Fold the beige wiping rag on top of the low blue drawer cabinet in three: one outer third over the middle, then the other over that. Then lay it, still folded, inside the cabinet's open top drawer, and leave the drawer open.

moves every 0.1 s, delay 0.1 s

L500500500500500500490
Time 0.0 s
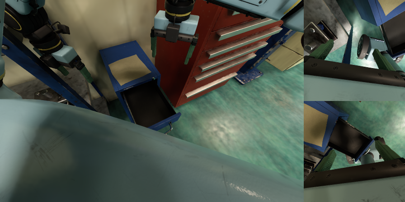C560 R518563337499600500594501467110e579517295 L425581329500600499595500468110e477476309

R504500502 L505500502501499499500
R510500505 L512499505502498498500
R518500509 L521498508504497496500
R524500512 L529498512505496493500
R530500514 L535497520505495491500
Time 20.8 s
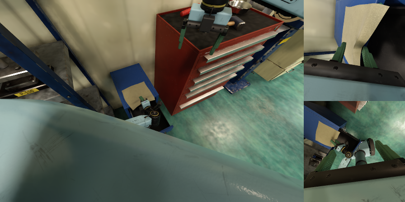C560 R544563350499600500594501467110e590518292 L481661352460543581519590462046e444607275

hold
L500500500
hold
L500500500500500500484
L500501499
L501502497500499500471
L502502496500498500500
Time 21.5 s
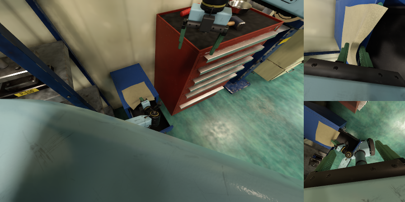C560 R544563350499600500594501467110e590518292 L481662352460543581519590462023e444607275

L503502496500497500492
L502502497500497500493
L502502497500498500495
hold
L501500499
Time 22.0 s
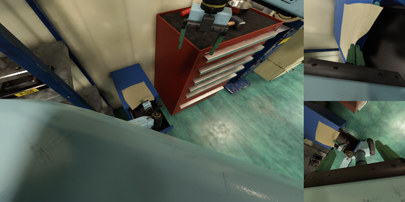C560 R544563350499600500594501467110e590518292 L482663350456543579520590463002e447607274

hold
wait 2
L500500500498500499500
L500499501495500497500
L499499502493500496500
L498499502490500495500
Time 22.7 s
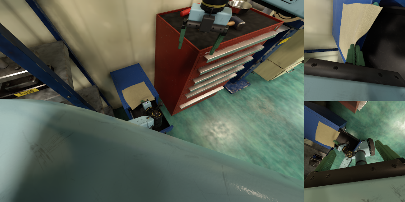C560 R544563350499600500594501467110e590518292 L482662350458548577523588458002e445608274

L498498501488500493500
L499497502486499492500
L499497502485500492500
L499497502485500491500
L499497501485500491500
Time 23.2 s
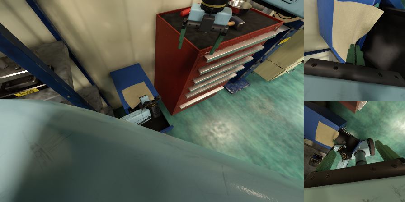C560 R544563350499600500594501467110e590518292 L481661351464568564533573440002e441607274

L499496502485500492500
L499496502485500492500
L499496501485500491500
L500496501485500491500
L500497502485500492500
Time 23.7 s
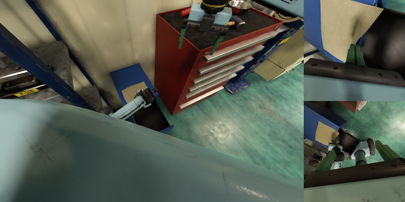C560 R544563350499600500594501467110e590518292 L481659351479590539544544421002e439606279

L500498502485500492500
L499498502485500492500
L498498503485500491500
L499498503485500491500
L499498502485500492500
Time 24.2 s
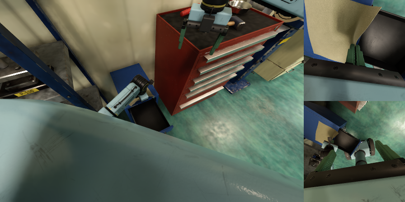C560 R544563350499600500594501467110e590518292 L480658353492599514548516414002e440604285

L499497502485500492500
L499497502485500491500
L499497502485500492500
L498497502485500492500
L499496503486500492500
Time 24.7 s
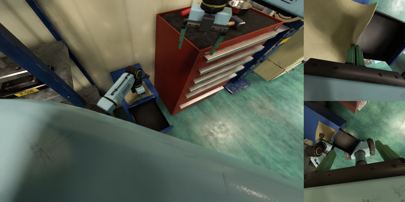C560 R544563350499600500594501467110e590518292 L480657354508599485548483414002e442600295

L499496503488500493500
L498497503490500494500
L496499506491500495500
L495499508492500496500
L495499510493500497500
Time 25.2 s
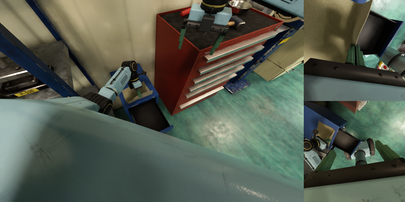C560 R544563350499600500594501467110e590518292 L478655356521591464544458420002e445593305

L495501510494500497500
L493506511498500499500
L492511513503500501500
L494512511505500503500
L496510507504500503500
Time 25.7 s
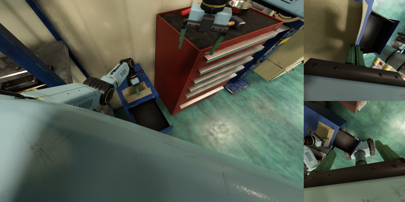C560 R544563350499600500594501467110e590518292 L475658362524587458542452423002e448584316

hold
L500502501501500500500
L500501500501500500500
hold
hold
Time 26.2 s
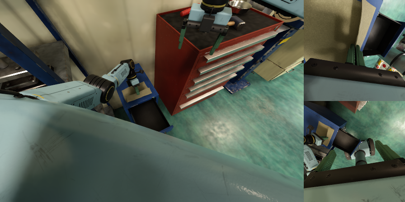C560 R544563350499600500594501467110e590518292 L474660364522590462543456421002e449583317

hold
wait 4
L499500503500500500515
L497500506500500500529
L497499506501500501500
L497498506502500502509
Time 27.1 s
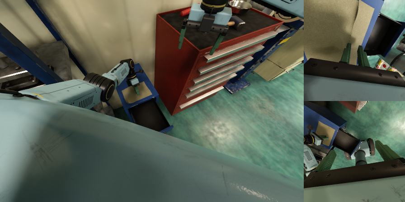C560 R544563350499600500594501467110e590518292 L473660365522590462543456421026e449581319

L496498505505500503500
L497496505507500504506
L497494503510500505500
L498492505512500506507
L497492504513500507500
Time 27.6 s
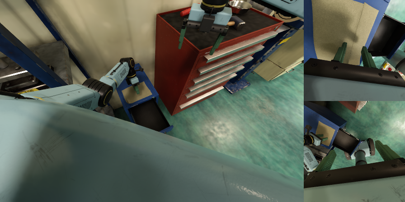C560 R544563350499600500594501467110e590518292 L472658368514596474546471416048e444589311

L497492506514500508505
L497492505512500507500
L498493504510500506500
L498495503507500504500
L499497502505499502500
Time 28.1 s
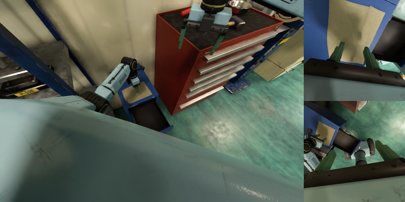C560 R544563350499600500594501467110e590518292 L470654370503600495548495413053e440594304

L499499501502494501500
L500500500500487501500
L500500500500479501500
L500500500500471500500
L500500500500463500500
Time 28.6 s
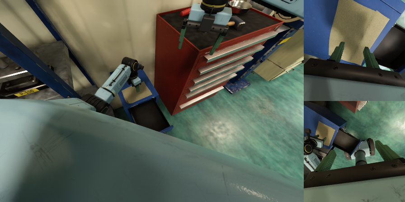C560 R544563350499600500594501467110e590518292 L470653371500600500569500427053e442596302

L501500500499457500500
L500501500499455500500
L500501500499455500500
L500500499499454500500
L500500500500454501500
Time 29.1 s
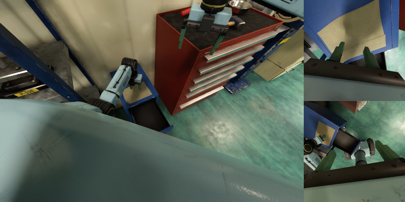C560 R544563350499600500594501467110e590518292 L470653371501600500600499501053e450598299

L500500500500454501500
L501500500499455500500
L500500500499455500500
L500500500499454501500
L500500500500455501500
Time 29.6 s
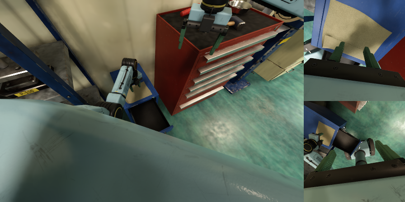C560 R544563350499600500594501467110e590518292 L470653371501600500570500572053e457598297

L501500500500455501500
L501500500500455500500
L500500501500456500500
L500500500499460500500
L500500500499467500500
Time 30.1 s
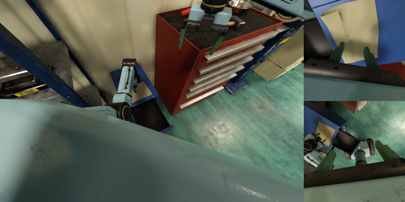C560 R544563350499600500594501467110e590518292 L470653371500600500491500600053e467596296

L500499500500475501500
L500500500500484501500
L501500500500492500500
hold
hold
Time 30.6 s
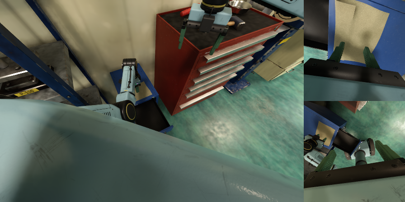C560 R544563350499600500594501467110e590518292 L470653371500600500451500587053e471594296

hold
L500506500500500500504
L500513500500500500508
L500518500
L500520500
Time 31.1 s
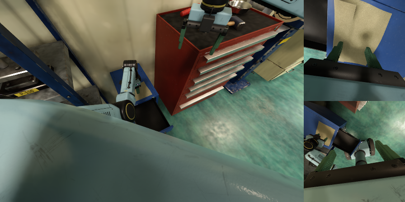C560 R544563350499600500594501467110e590518292 L470657371500600500451500587061e470594296

L501517500
L501512500
L500509501
L500508500
L500507500
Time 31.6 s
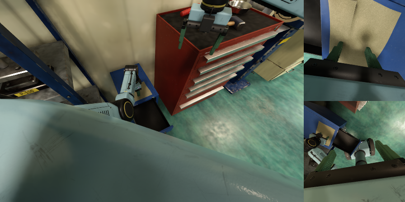C560 R544563350499600500594501467110e590518292 L470664371500600500451500587061e468594298

L500506500500501500500
L500505500500506500500
L500505499500513500500
L499505499501522500500
L499505498501530500500
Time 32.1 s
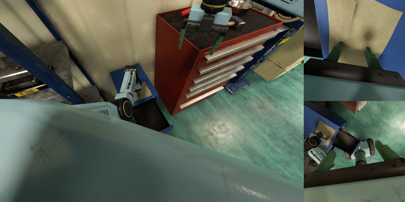C560 R544563350499600500594501467110e590518292 L471665372500600500464500593061e467594299

L498506498500539501500
L498506498501545501500
L498506498501547500500
L498506498501548500500e482505500
L498506499501548500500
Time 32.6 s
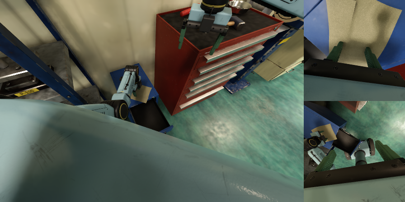C560 R544563350499600500594501467110e590518292 L471665372500600500539500592061e462596299

L498506499501548500500
L499506498501548499500
L498506498501548499500
L498506499501547499500
L499506499500548499500
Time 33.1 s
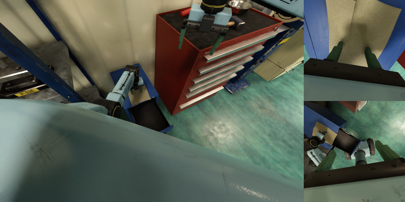C560 R544563350499600500594501467110e590518292 L470665372499600500596501527061e454597300

L500506499500548499500
L500506499500548498500
L500505499500548498500
L500506499500546498500
L500506498500542498500
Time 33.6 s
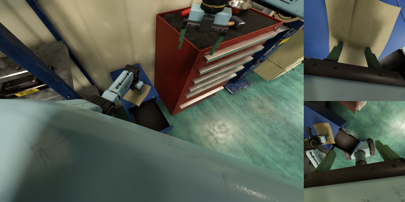C560 R544563350499600500594501467110e590518292 L470665372499600500582501442061e448596302

L500505498499536499500
L500505498499526499500
L501505497499518499500
L504505492499509499500
L508505487
